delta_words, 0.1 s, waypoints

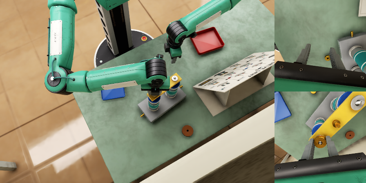R 34 908 345, 0 100 1, 100 0 -2, 30. L 133 1013 579, 0 100 0, 16 0 -99, 50. Base. Camera 1155, -4 93 36, 100 5 0

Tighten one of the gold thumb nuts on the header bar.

R right 0 tipaway 0 open 17 L right 0 tipaway 0 B500500500
